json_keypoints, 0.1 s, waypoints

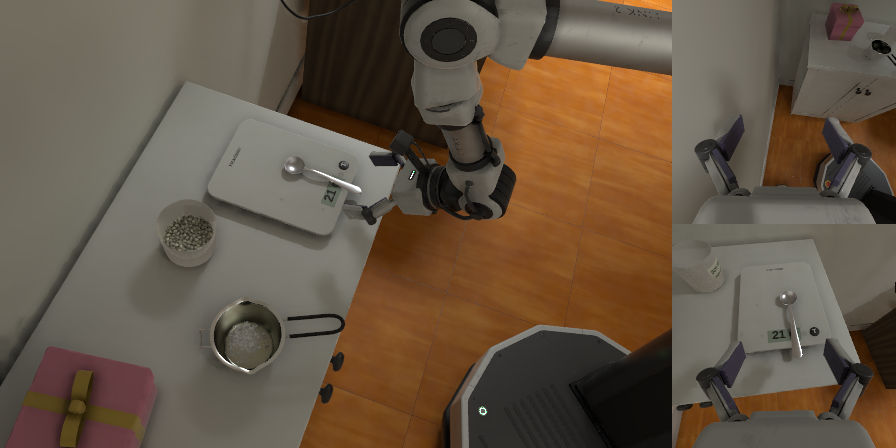R 409 -501 72, 51 -63 -58, -77 -64 2, 96. L 604 314 284, 59 -52 -62, -63 -77 4, 96. Camera 764 -58 963, -29 -39 -88, -90 43 10
{"right": {"points": [348.0, -425.1, 142.0, 453.6, -464.2, 70.8, 364.3, -538.2, 73.2]}, "left": {"points": [533.0, 375.8, 358.6, 567.3, 269.0, 286.6, 640.8, 358.6, 282.2]}}

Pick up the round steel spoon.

{"right": {"points": [346.8, -427.2, 137.6, 436.5, -480.0, 66.8, 377.1, -527.5, 67.9]}, "left": {"points": [532.7, 375.2, 358.4, 567.1, 268.4, 286.5, 640.6, 358.0, 282.2]}}
